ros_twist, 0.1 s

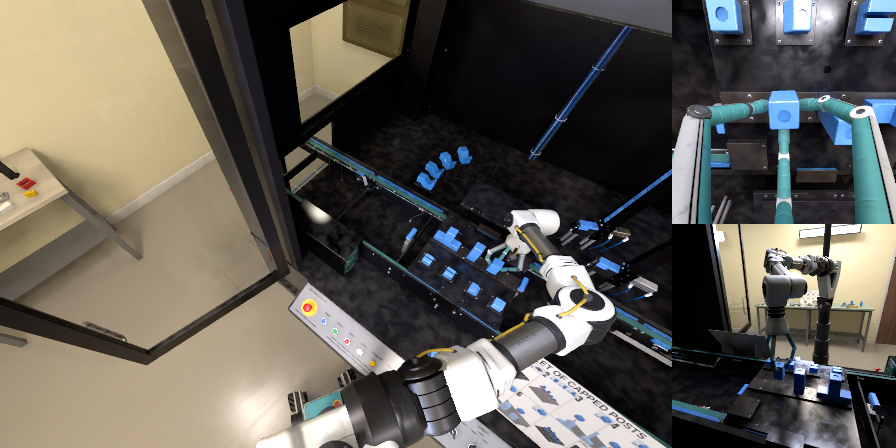R 314 -816 245, 0 1 -100, 100 3 0, 35, tips 0 -26 198, 23 12 199, -16 9 197. Base. Camera 41 -39 1277, 54 -18 -82, -33 -94 -1

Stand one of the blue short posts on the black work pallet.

twist: {linear: {x: 0.024, y: -0.037, z: -0.039}, angular: {x: 0.00, y: 0.00, z: 0.00}}
gripper: {position: 0.020}
thumb: {thumb_x: 0.000, thumb_y: 0.000, thumb_z: 0.000}
index: {index_x: 0.000, index_y: 0.000, index_z: 0.000}
middle: {middle_x: -0.012, middle_y: -0.002, middle_z: 0.010}
cmd_vel: {linear: {x: 0.000, y: 0.000}, angular: {z: 0.00}}
